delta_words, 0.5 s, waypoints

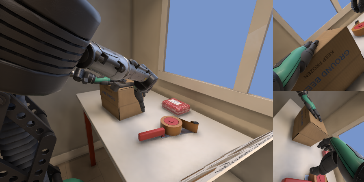R 22 264 570, 14 95 29, -19 -26 95, 74, tips 15 2 125, 21 90 125, 4 94 125, -12 94 122, -28 96 106. L -144 304 806, 44 88 16, -83 47 -31, 29, tips 56 -104 75, 26 -143 97, 4 -154 102, -18 -145 97, -40 -122 86. Base. Camera 435, 0 34 94, 100 -1 0

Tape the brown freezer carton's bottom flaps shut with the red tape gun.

R right 53 down 53 near 38 tipnear 11 ccw 11 tipright 17 close 7t500503500i500497500m500494500r500494500l500494503 L left 2 down 10 away 1 tipleft 1 open 1t502502502i500503503m501501501r500500500l500500499 B500500500
